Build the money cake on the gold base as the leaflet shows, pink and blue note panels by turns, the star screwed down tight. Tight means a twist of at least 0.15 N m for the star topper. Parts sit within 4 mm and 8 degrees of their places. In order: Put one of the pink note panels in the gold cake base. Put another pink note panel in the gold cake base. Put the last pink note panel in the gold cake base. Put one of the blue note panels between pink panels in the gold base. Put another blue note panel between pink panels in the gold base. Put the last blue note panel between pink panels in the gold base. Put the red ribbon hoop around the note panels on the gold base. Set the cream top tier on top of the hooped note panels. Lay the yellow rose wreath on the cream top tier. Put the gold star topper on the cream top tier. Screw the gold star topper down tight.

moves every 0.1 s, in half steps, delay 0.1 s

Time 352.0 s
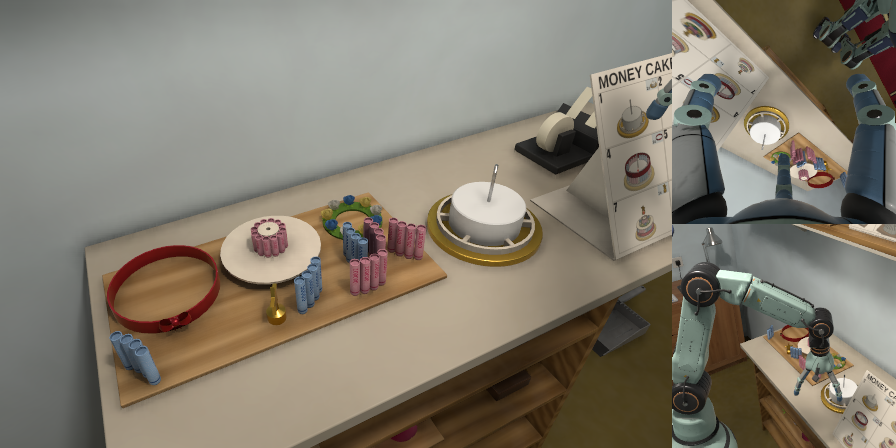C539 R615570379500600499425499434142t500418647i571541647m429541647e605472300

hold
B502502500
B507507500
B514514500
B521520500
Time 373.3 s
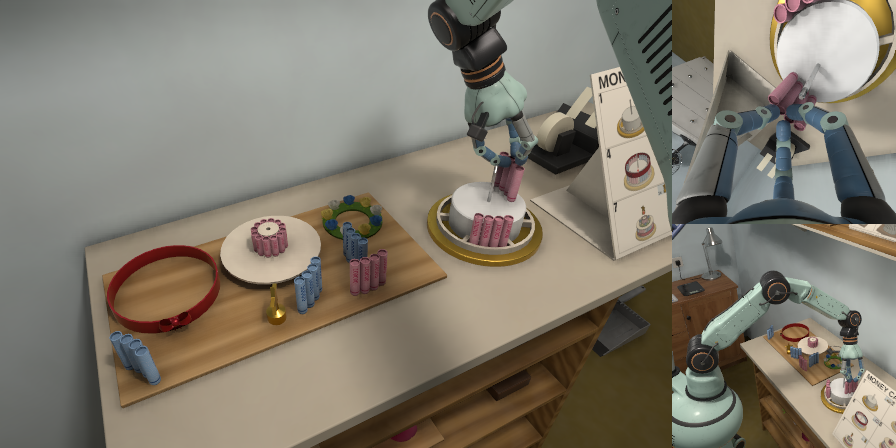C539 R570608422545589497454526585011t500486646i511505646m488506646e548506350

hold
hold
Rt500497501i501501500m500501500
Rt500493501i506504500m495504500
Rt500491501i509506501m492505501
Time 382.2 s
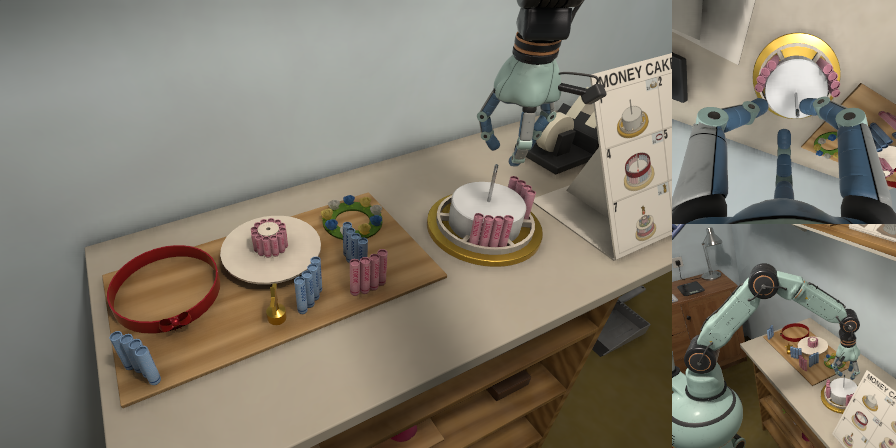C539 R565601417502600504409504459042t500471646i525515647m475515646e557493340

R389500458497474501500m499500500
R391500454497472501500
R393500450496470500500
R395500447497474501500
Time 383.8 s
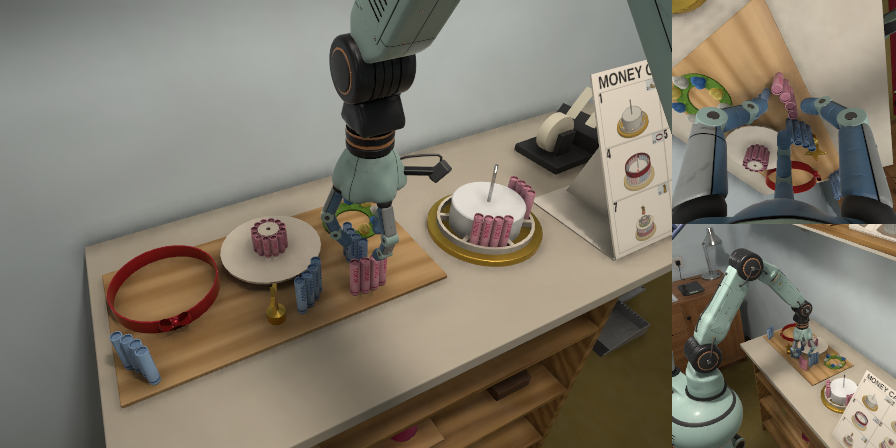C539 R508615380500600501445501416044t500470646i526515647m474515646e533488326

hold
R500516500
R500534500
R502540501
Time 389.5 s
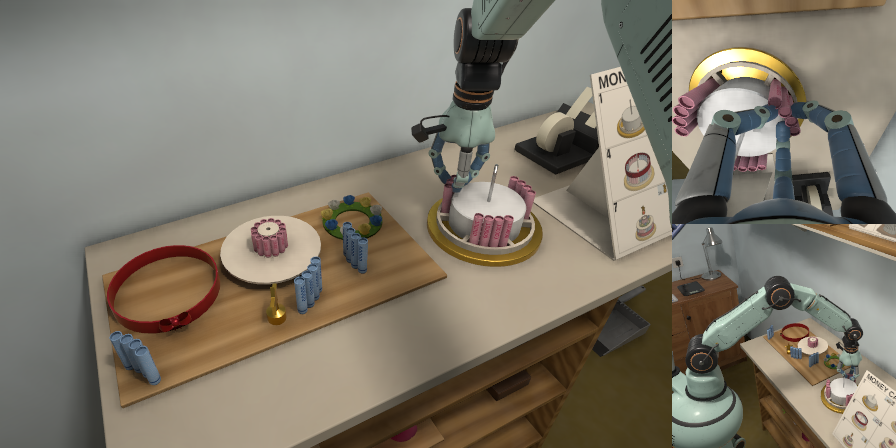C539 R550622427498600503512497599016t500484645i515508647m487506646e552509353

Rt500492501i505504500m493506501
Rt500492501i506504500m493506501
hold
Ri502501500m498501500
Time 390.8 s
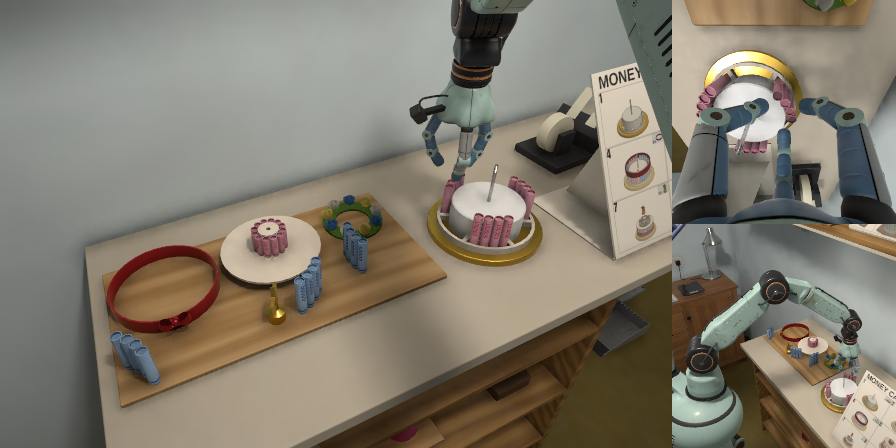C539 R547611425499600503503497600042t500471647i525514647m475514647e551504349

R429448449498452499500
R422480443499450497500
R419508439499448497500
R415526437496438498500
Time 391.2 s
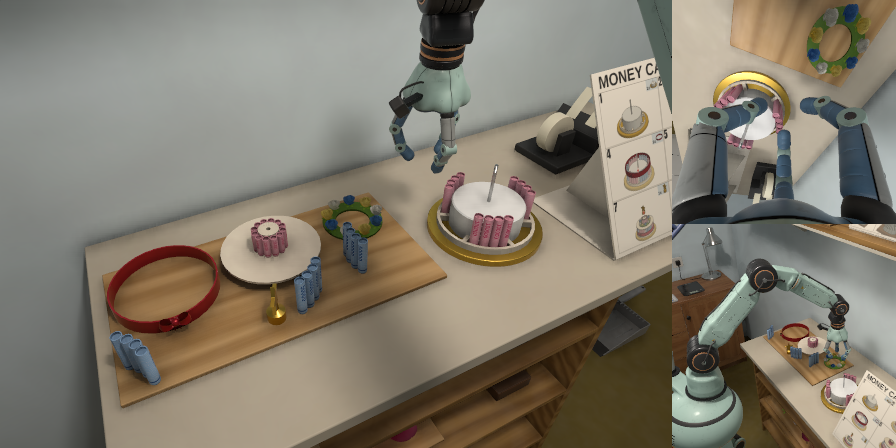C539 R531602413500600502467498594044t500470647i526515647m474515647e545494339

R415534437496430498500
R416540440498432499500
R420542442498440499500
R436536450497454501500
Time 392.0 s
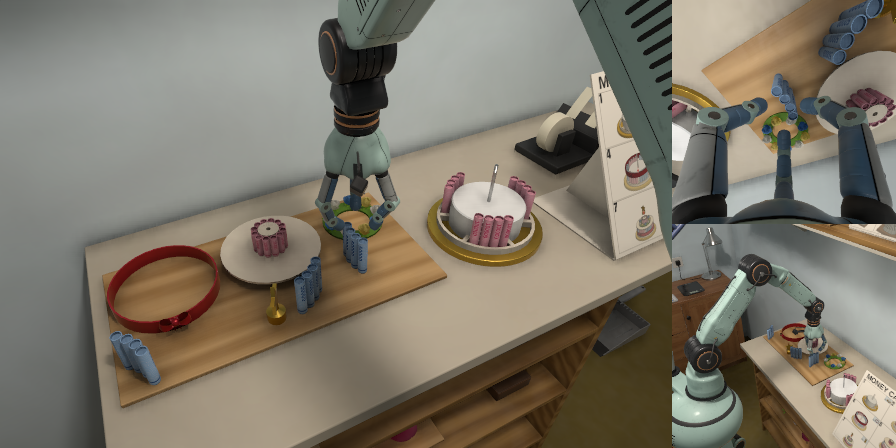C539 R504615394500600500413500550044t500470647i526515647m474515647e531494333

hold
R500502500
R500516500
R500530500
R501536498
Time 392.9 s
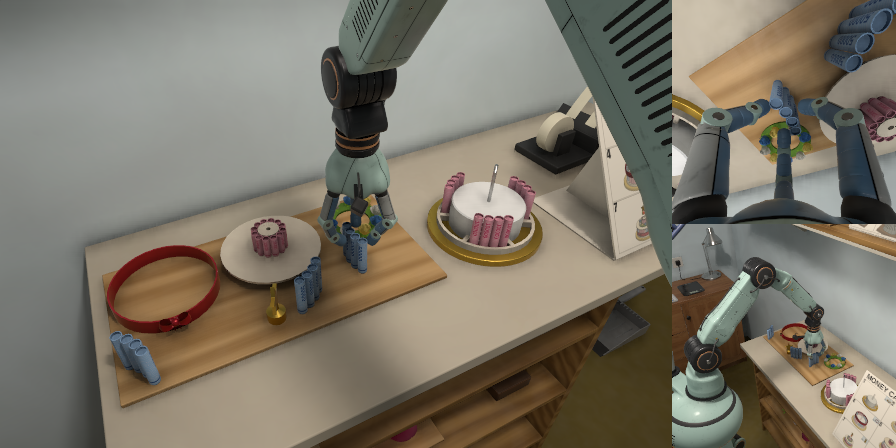C539 R504623393500600500413500550033t500476647i522512647m478513647e530498337

Rt500506500i494497500m505497500
Rt500505499i500500499m505497499
Ri495496497m503499498
Rt500504498i494495497
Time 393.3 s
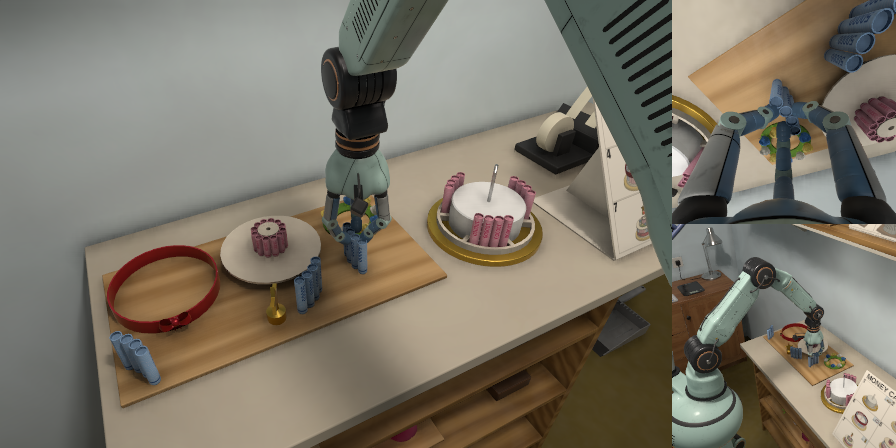C539 R504623393500600500413500550016t500486648i516510648m486507647e530498337

R502496501t500502499m502500499
R512476504
R527456509
R559450522500506500500
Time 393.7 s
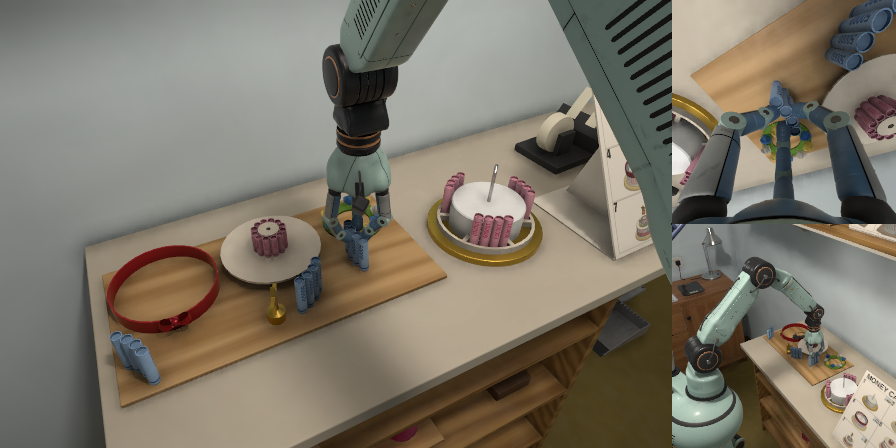C539 R505621394500600500413500550014t500487647i515509648m487506646e531497336

R587452537501512498500
R606458544501514498500
R610466544500512500500
R607474542498512499500
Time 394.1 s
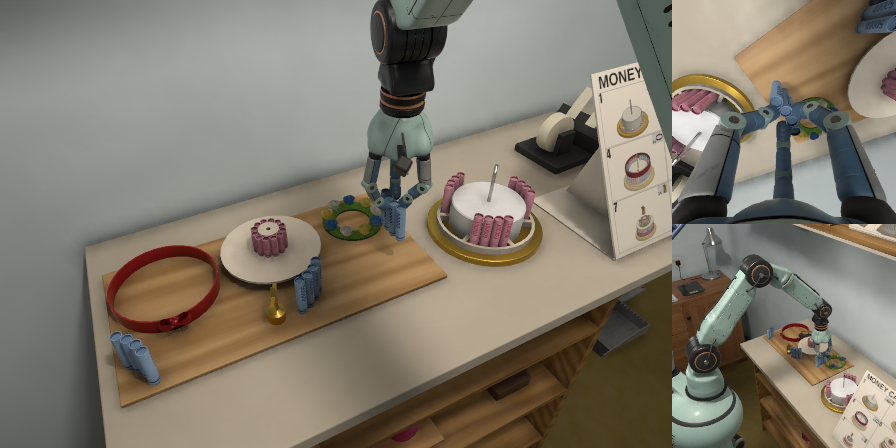C539 R523611401500600501417499556014t500487647i515509648m488506646e540492335

R598478540499512497500
R576496531501508498500
R551510520501504498500
R524510510
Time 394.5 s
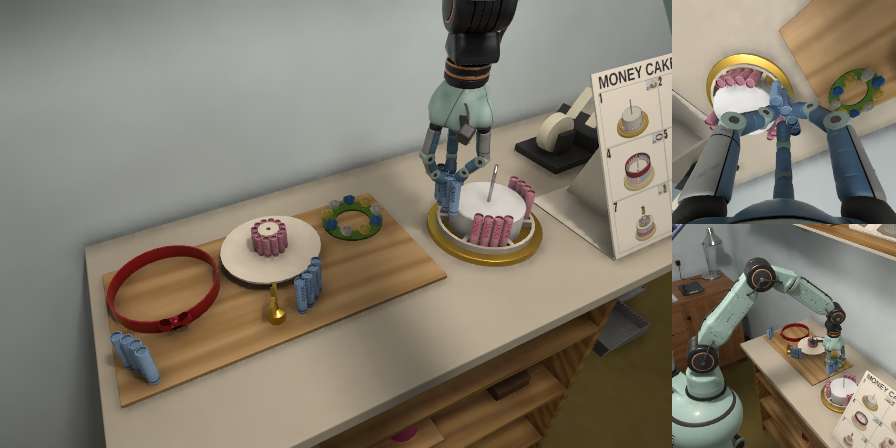C539 R543607409500600500422500562014t500487647i515509648m488506646e549493338

hold
hold
hold
R501510498504498505500
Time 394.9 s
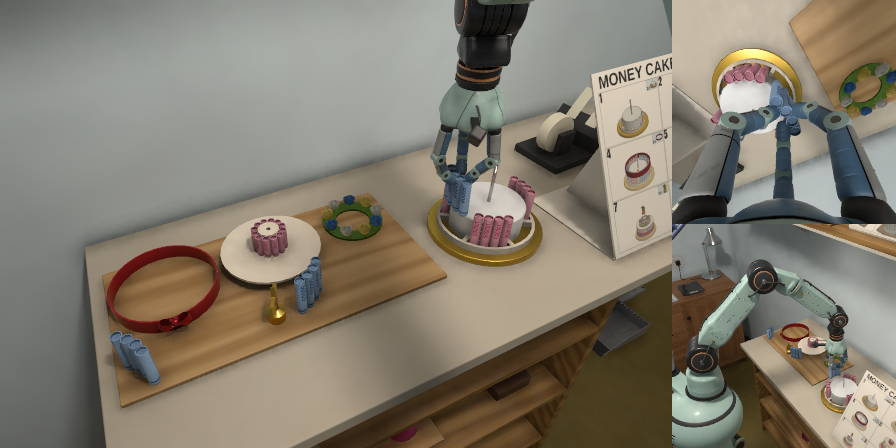C539 R546608410500600500422500563014t500487647i515509648m488506646e550494339

R505522496509496509500
R505538494515500506500
R504548493518504500500
R503540495512504499500
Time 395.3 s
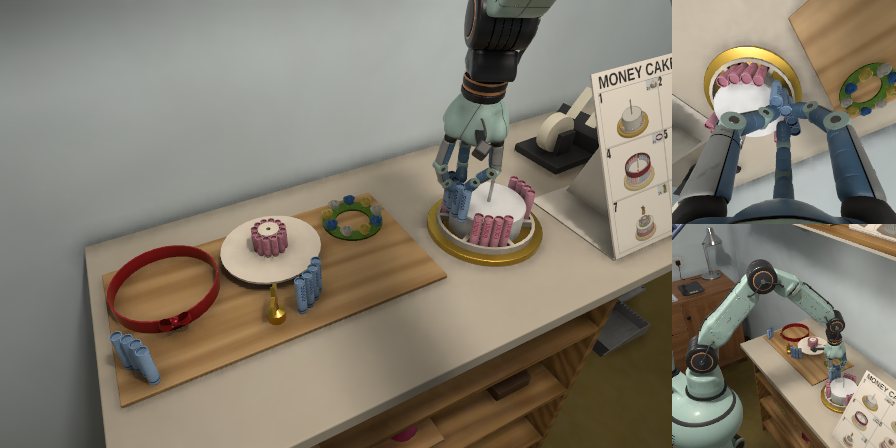C539 R547613410496600507422493562014t500487647i515509648m488506646e551493339

R501526498504500500500
R502514496498490499500
R503508495493482496500
R503508499490488497500
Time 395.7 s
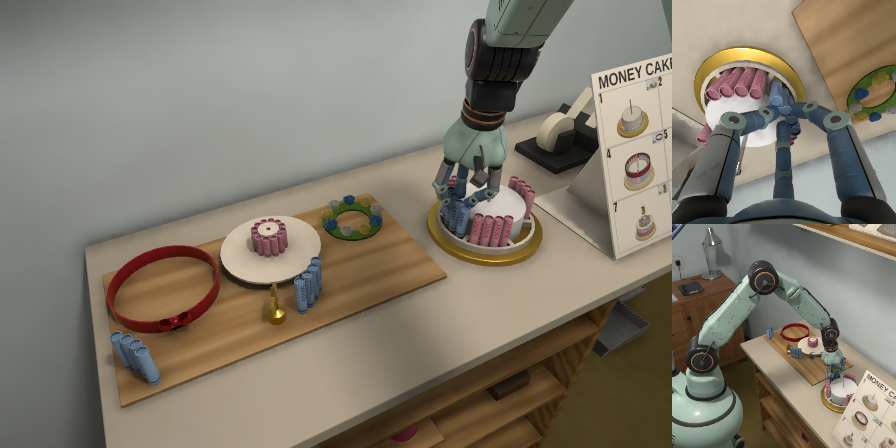C539 R548619409497599511421491560014t500487647i515509648m488506646e551494340

R499510506489500499500
R500512513487506500500
R499514515486508502500
R499510511490506502500
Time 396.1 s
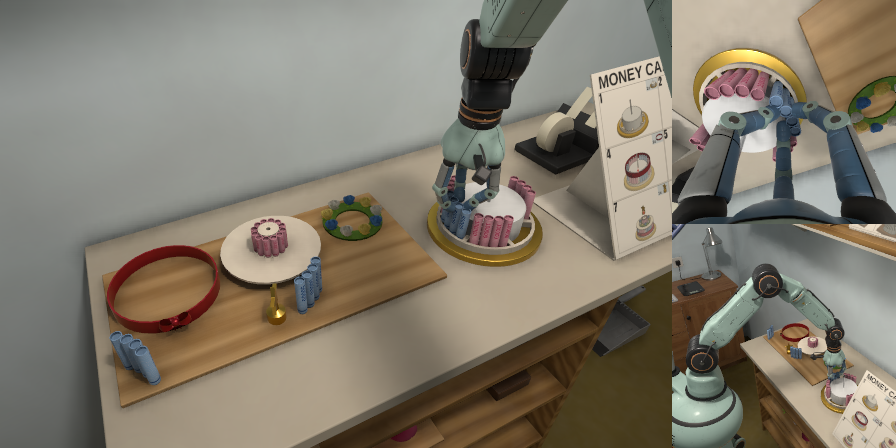C539 R548621410498600502419497558014t500487647i515509648m488506646e551498344

hold
hold
hold
Ri496497498m501501500
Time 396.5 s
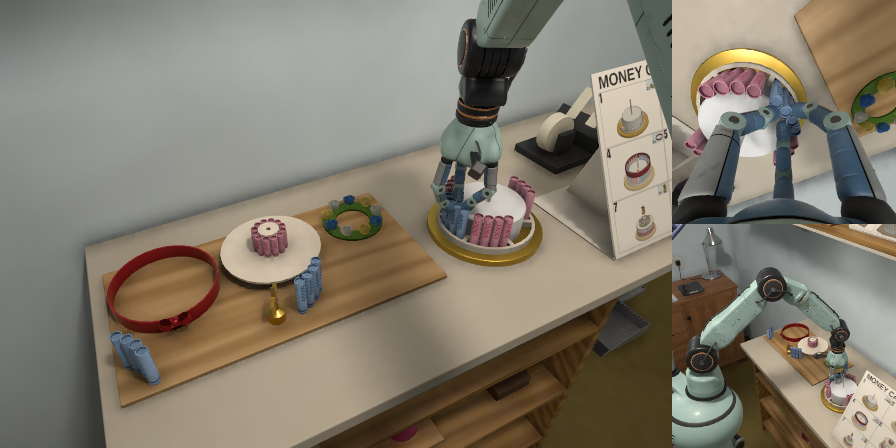C539 R548622411497600498420499561014t500487647i515509648m488506646e551501347

Rt500501500i499499499
R500500500t500499500i501501500m499501500
Rt500496500i503501500m497502500
Rt500494500i504502500m495502500
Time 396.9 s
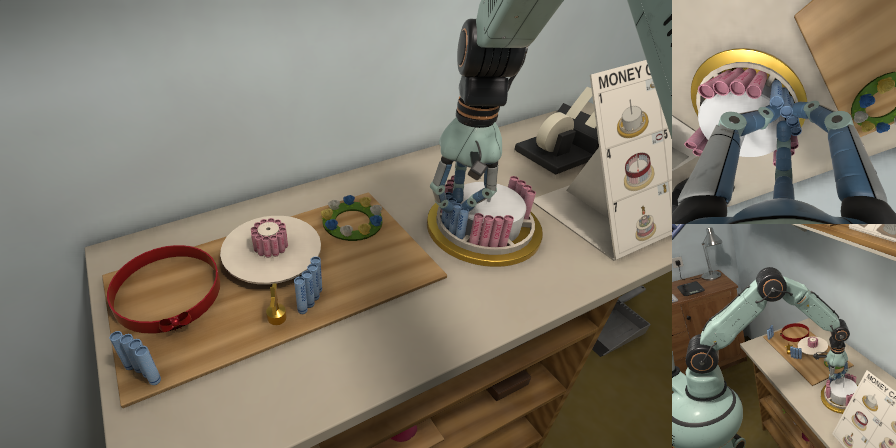C539 R548622411497600498420499560015t500486647i516510648m487507646e551501347

Rt500488500i508504499m491505501
Rt500492500i505502499m494504501
Ri502501499
hold
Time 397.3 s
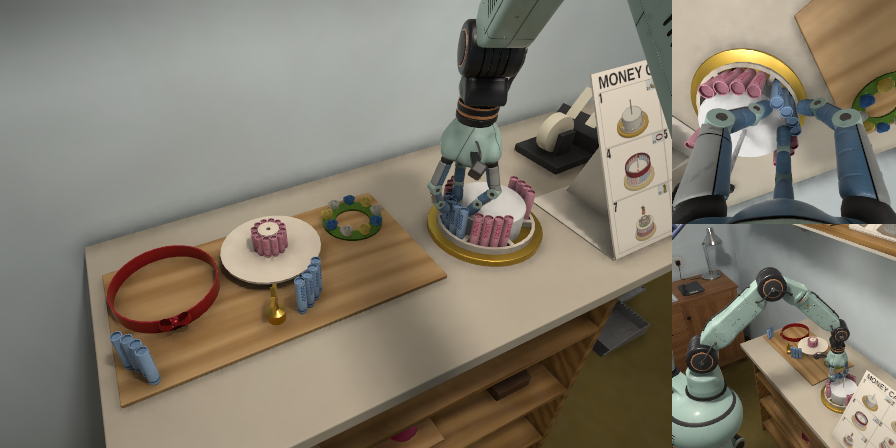C539 R548622411497600498420499560033t500476647i522513647m480511647e551501347

hold
Ri499499500
hold
R500494500
R500472500
R498448499
R490430493
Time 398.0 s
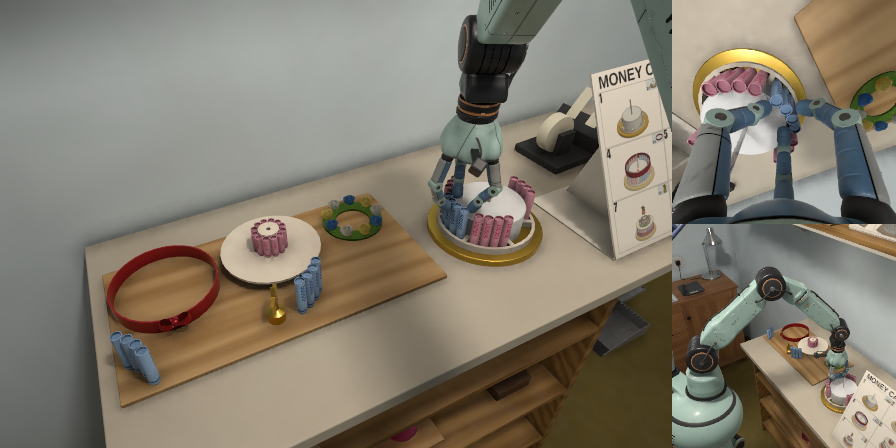C539 R548620411497600498420499560032t500476647i521512647m480512647e551500345

R478422486t500498500i501501500m498501500
R451440469500498500500
R422468455500496500500
R406494446501496498500
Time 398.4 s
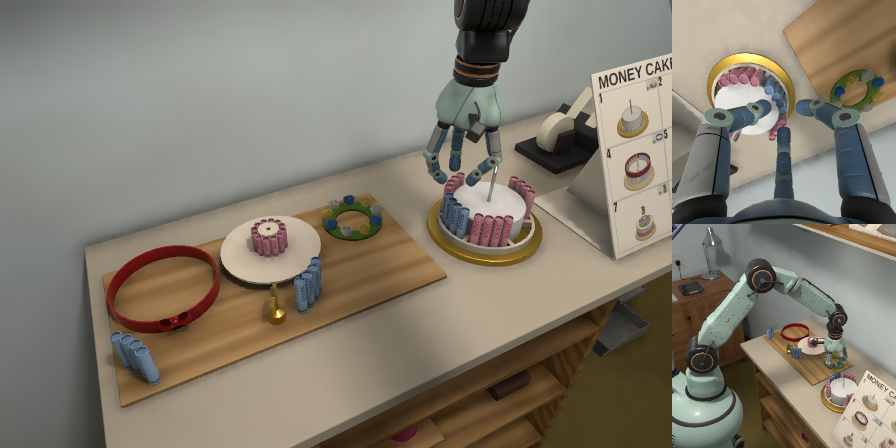C539 R542605407497600499420498560034t500474647i522512647m478512647e549492337

R401514443499496497500
R401522443500496500500
R400524441500496500500
R400524441500496500500
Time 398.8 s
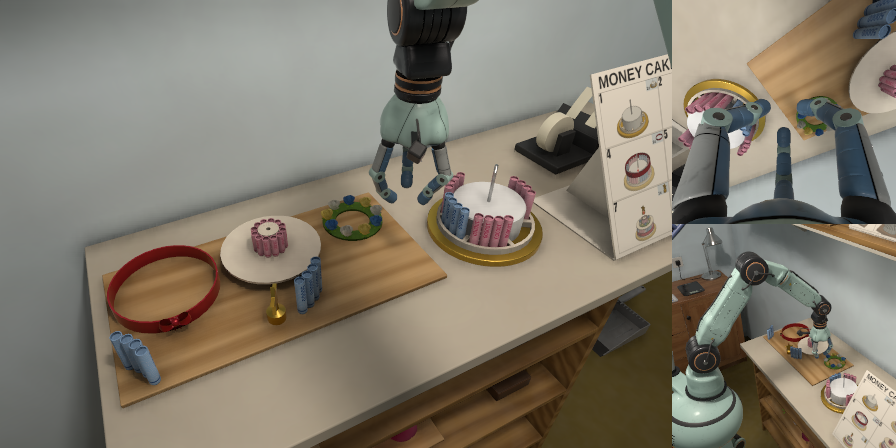C539 R521607395499600499418499558036t500474647i522513647m478513647e540488330

R400522441500496500500
R401522443500496500500
R403522444
R417520452500498500500
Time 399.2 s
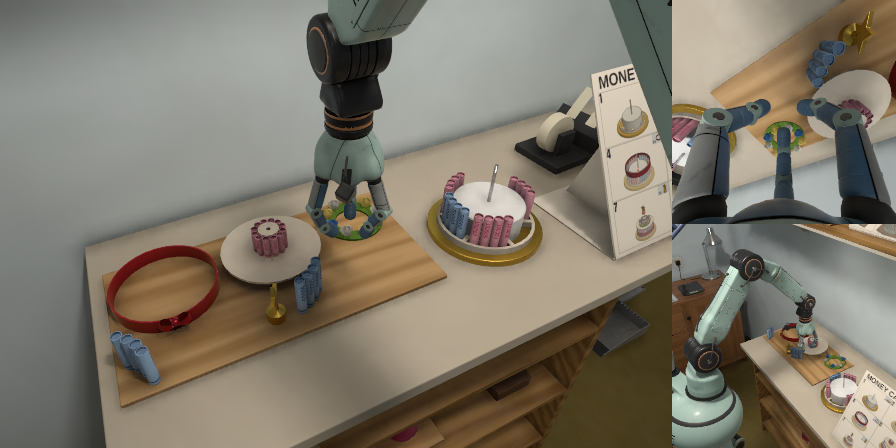C539 R499612382500600500417500555036t500474647i522513647m478513647e530489326

R438514463
R467508481499498502500
R489502494
hold
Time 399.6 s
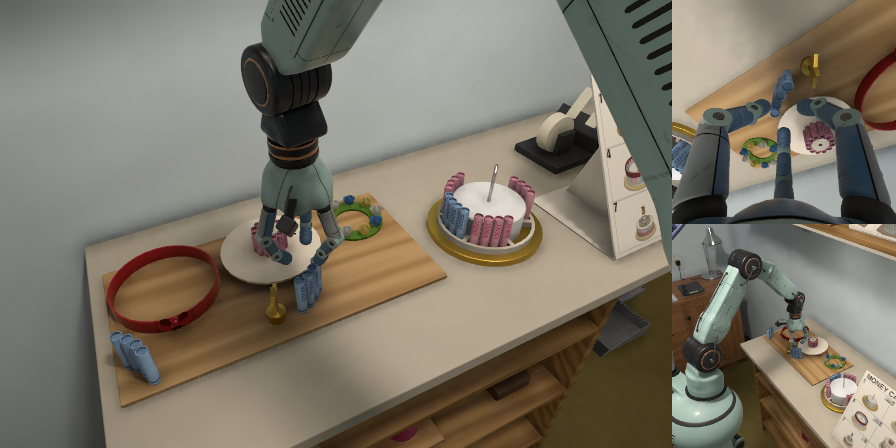C539 R485615374501600500416500554036t500474647i522513647m478513647e523491324

hold
hold
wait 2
R502500501
hold
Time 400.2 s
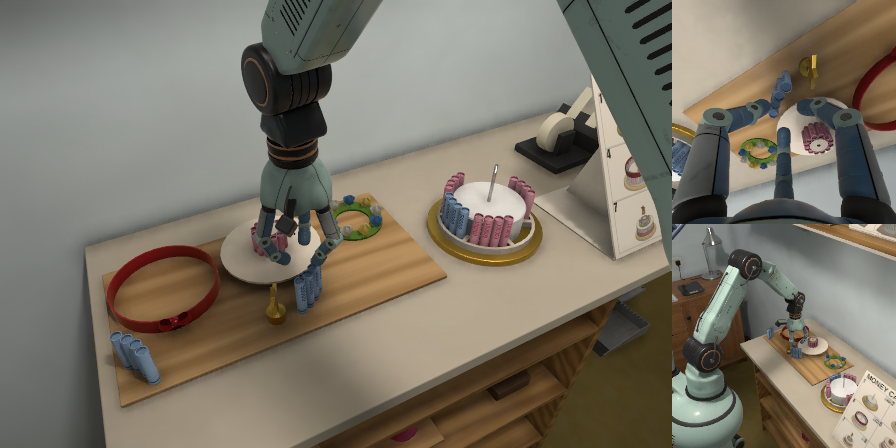C539 R485615374500600500416500554036t500474647i522513647m478513647e524491324

hold
hold
R501518498500494500500
R503534499500488500500
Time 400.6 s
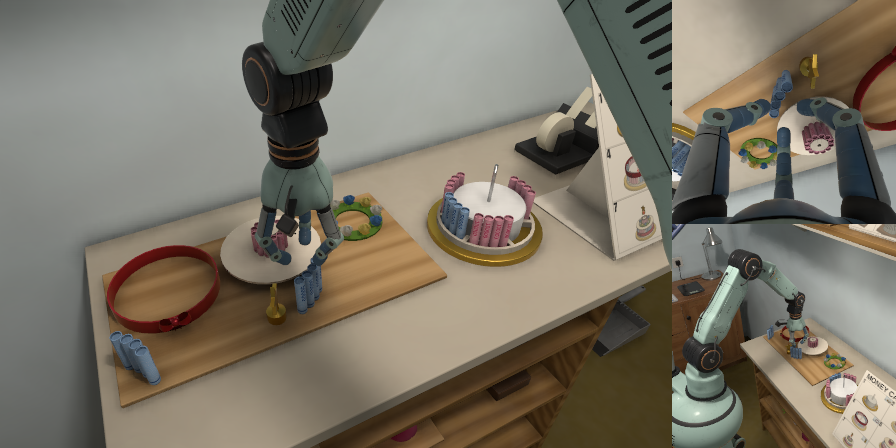C539 R485615375500600500415500553036t500474647i522513647m478513647e524491324

R503540499500488500500
R503536499502488501500
R501522498
hold
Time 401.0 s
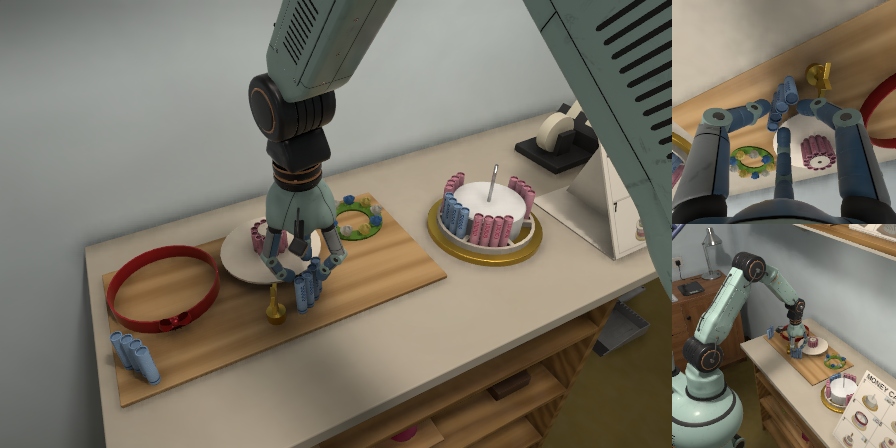C539 R486623374500600500411500545036t500474647i522513647m478513647e521495327

hold
hold
Rt500513500i489494500m511494500
hold
Rt500512499i489494499m511494499
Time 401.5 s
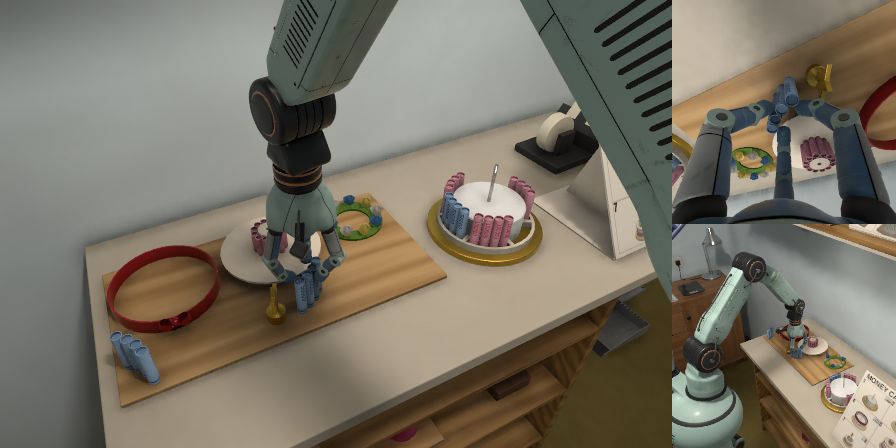C539 R486623374499600500411499545025t500480647i518511647m482510647e521495328

Rt500501498i499499498m501498498
R507488499
R521466500i503500499m497500499
R549456501500502500500
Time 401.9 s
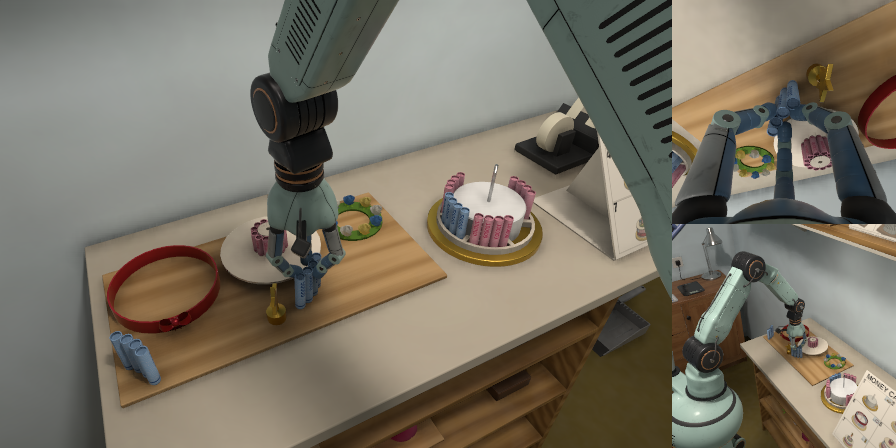C539 R487621374499600500411499545017t500482646i513509645m487508646e522494327

R589460499499504497500t500503499i499498500m501499500
R614470501499508497500
R625480502500508500500
R628486506500508500500
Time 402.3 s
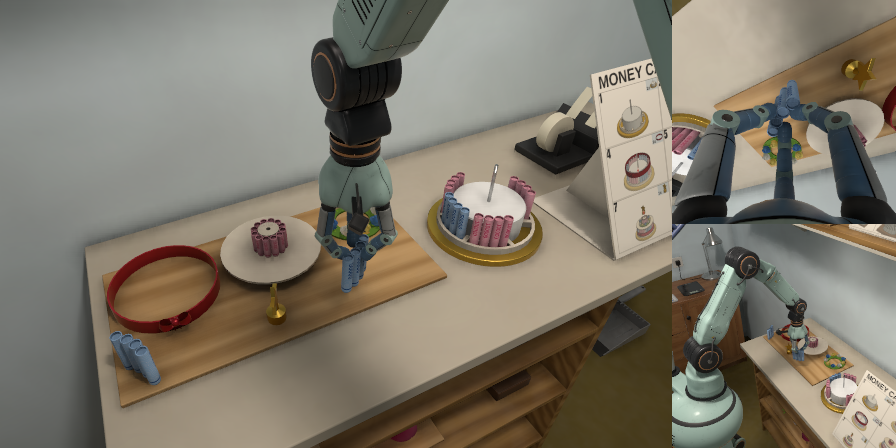C539 R506613374500600500413499549016t500482646i513508646m487509646e532486323

R627486508499508497500
R628484511499510497500
R628486515499510497500
R626486523499508497500
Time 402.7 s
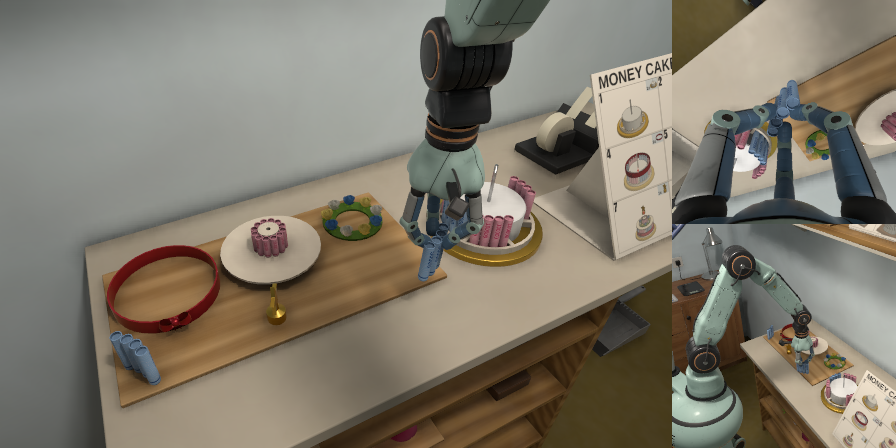C539 R534610376499600500416499555016t500482646i513508646m487509646e544481320

R621486532499508497500
R618484546501508498500
R607486563501506498500
R589488581499506497500
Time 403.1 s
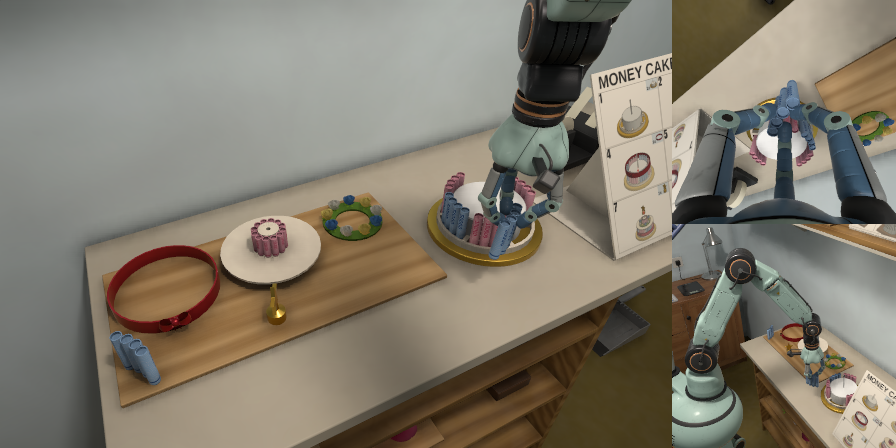C539 R560607384499600500420499559016t500482646i513508646m487509646e554481322

R569494597499508497500
R546504589501506498500
R529516565501504498500
R515518535
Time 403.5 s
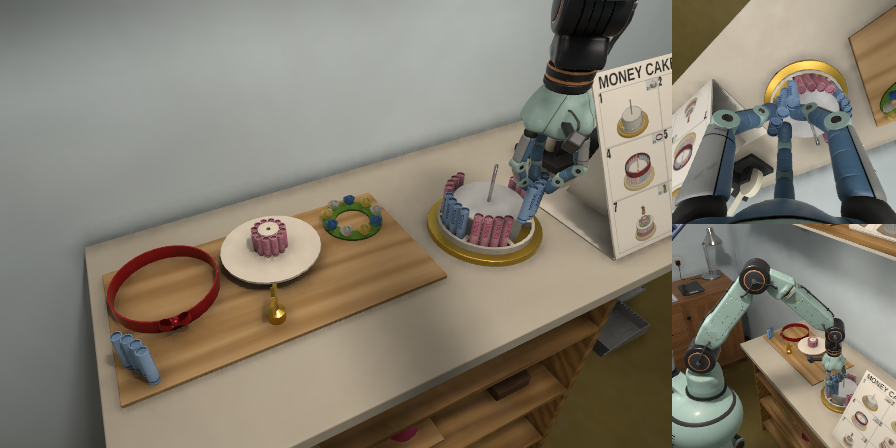C539 R574606403499600499422500563016t500482646i513508646m487509646e561488334

R506510514
hold
hold
hold
R504508502497504501500
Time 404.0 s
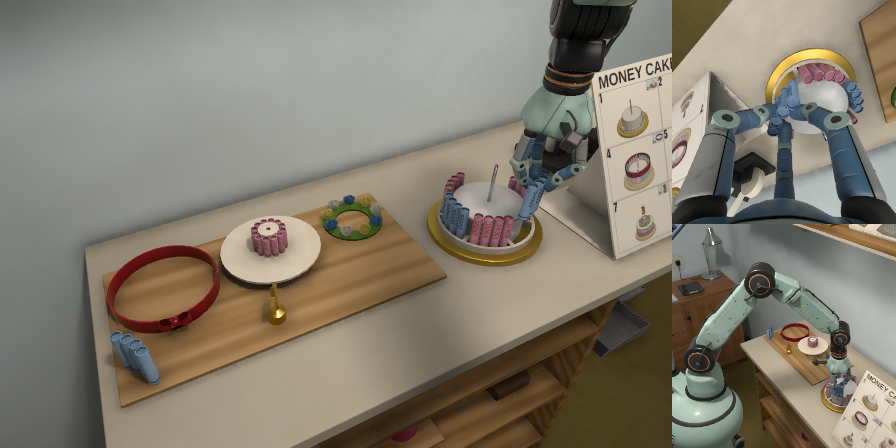C539 R575608406500600500423500563016t500482646i513508646m487509646e562491338

R504520505493508505500
R505538507490510511500
R505552507492508516500
R503544506495504513500
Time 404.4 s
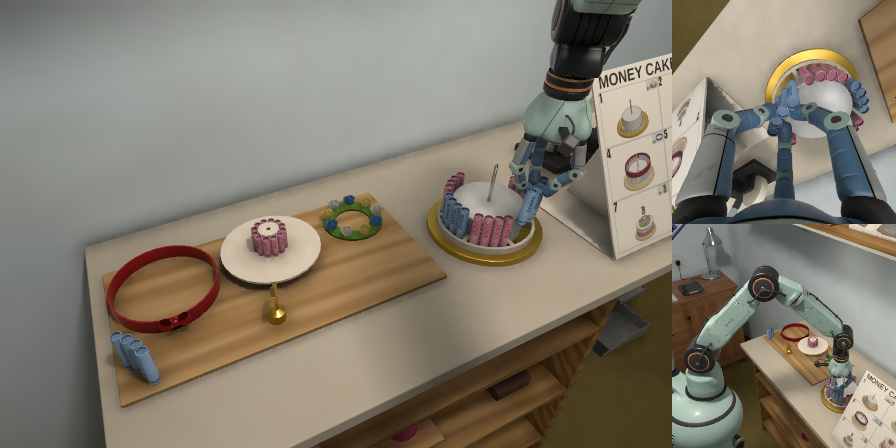C539 R576613406496600495426500567016t500482646i513508646m487509646e564495342

R501526503500500504500
R501514503504490497500
R500506504505482494500
R499506502505488494500
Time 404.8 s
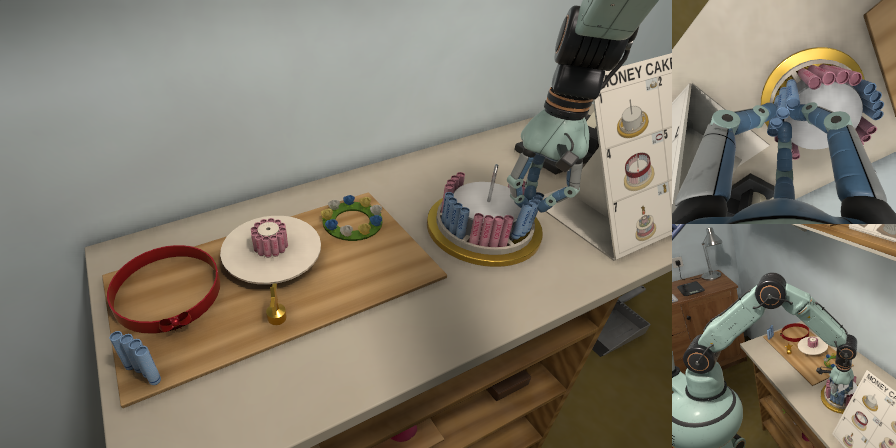C539 R576620407491599494425498566016t500482646i513508646m487509646e566500346

R495510497506500492500
R490512493507506488500
R489512492506508485500
R491508495
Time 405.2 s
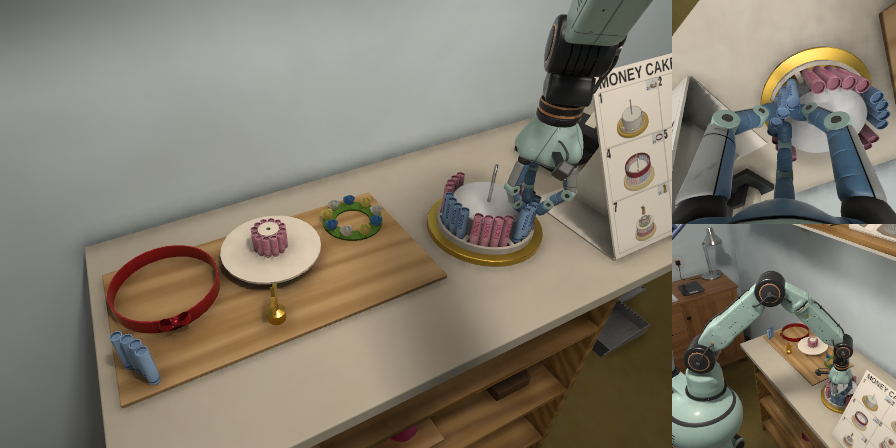C539 R575622407498600498423500563016t500482646i513508646m487509646e564499346

R496502498502502496500
hold
hold
Ri500499500
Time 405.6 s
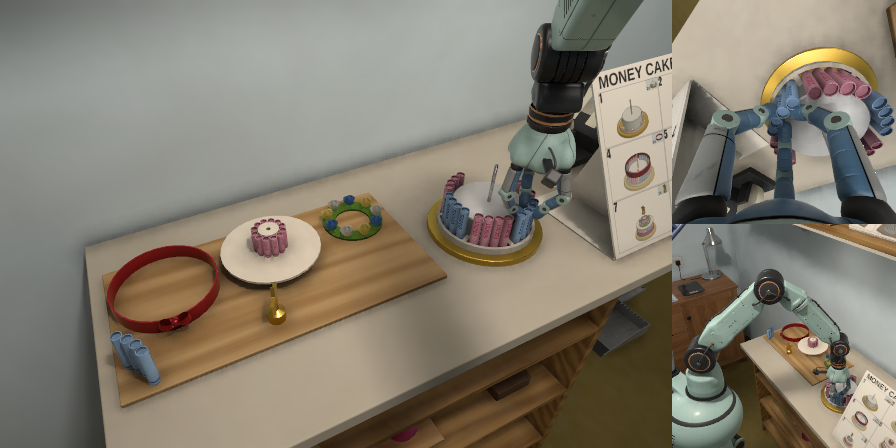C539 R574623406503600500424502565016t500482646i513508646m487509646e562498345

Rt500501500
Rt500499500i501501500m499501500
Rt500497500i503502500m497502500
Rt500495500i505503500m495503500
Rt500494500i507503501m493503501
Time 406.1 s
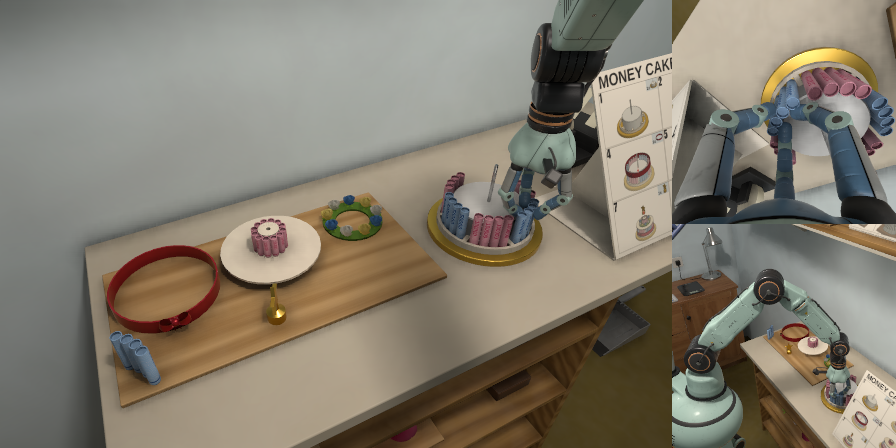C539 R575623406503600500424502565020t500480646i514509646m486510646e562498345

Rt500496500
Rm496501501
Ri502501500
hold
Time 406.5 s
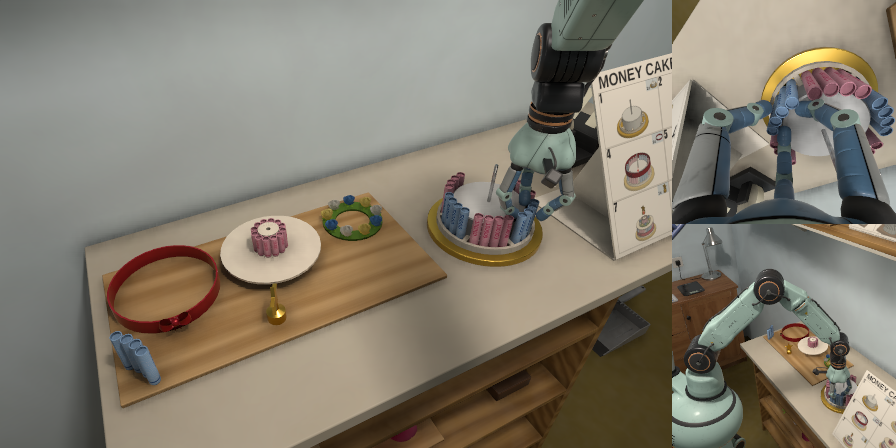C539 R575623406503600500424502565031t500476646i520512646m480512647e562498345

R500494500i501500500
R500472500
R498446499
R489424494
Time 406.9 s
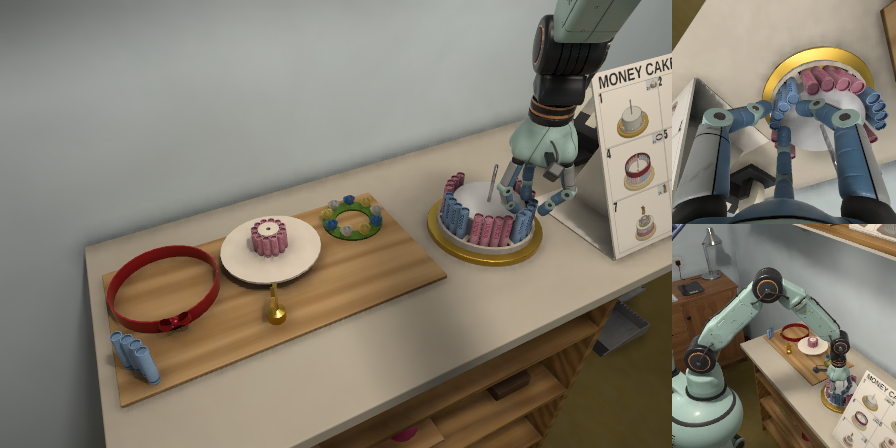C539 R574618406503600500424502565032t500476646i521512646m480512647e562497344

R475418487500504500500t500494500i505503500m494503500
R446434474500524500500
R415458460499546502500
R395486454499554502500t500499500m498501500
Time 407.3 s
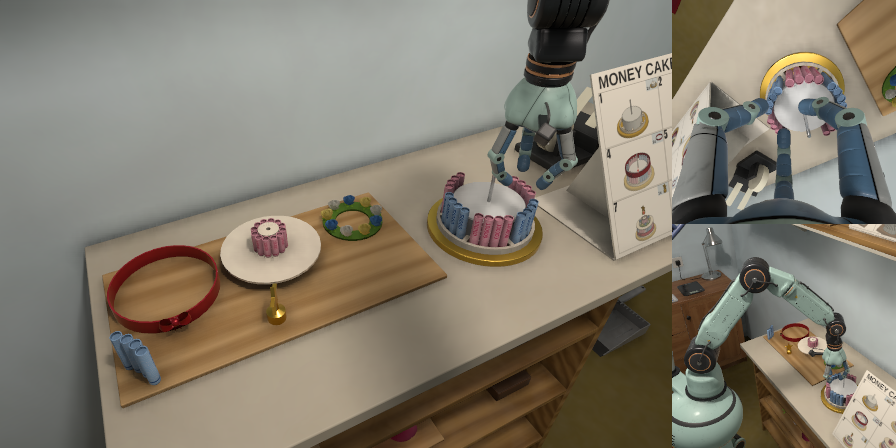C539 R566603402503600500433502574042t500470646i525514646m475514647e558488334

R388504450501554503500
R388512450501554503500
R389512449501554503500
R387512448501554503500
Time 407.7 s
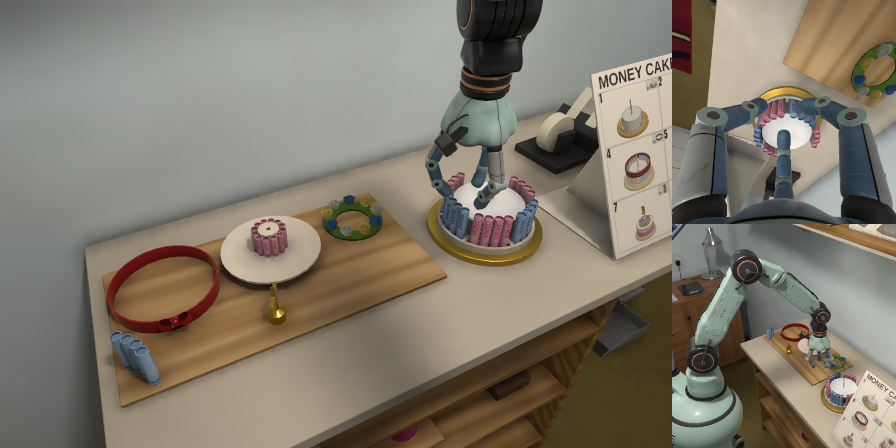C539 R542604392502600500469501595044t500470646i526515646m474515647e549484326

R388512450499552502500
R386512449499554502500
R387512449501554503500
R387512449501554503500
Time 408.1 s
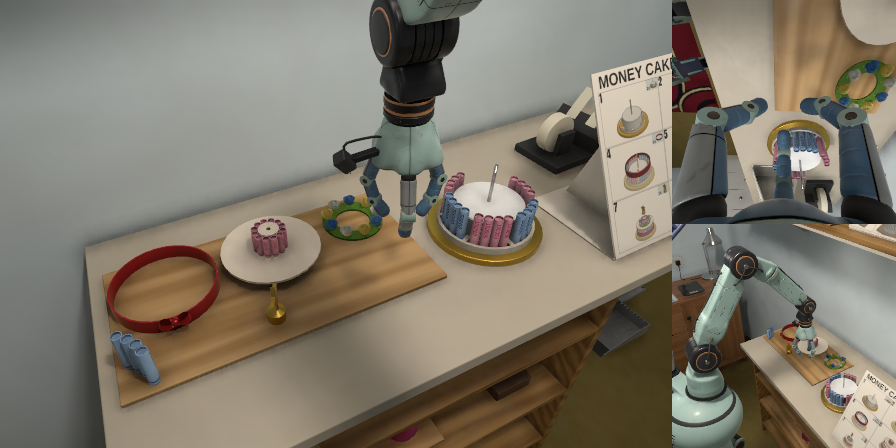C539 R517606381503600500508500600044t500470646i526515646m474515647e540483322

R387512449500554504500
R388512450500552504500
R386514449501554503500
R387512449501554503500
